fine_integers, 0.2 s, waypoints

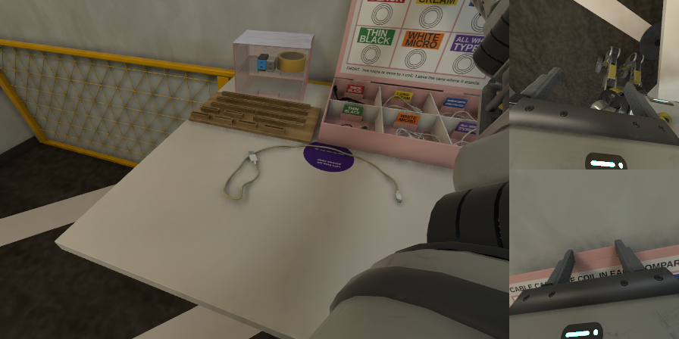R 396 -920 356, 51 -86 7, -86 -51 0, 70. L 233 330 411, 0 0 -100, 1 -100 0, 110. Base. Head -40 42. Camera 104 -54 363, 57 -48 -67, -64 -77 0
39590,-91955,35556,15289,-8673,16385,6964,23288,33001,41103,31394,117,17,11000,0,0,0,-6956,7328

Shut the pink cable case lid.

39411,-91544,35579,15465,-8799,16278,5949,23289,32998,41106,31395,117,19,11000,0,-2,-1,-6947,7324
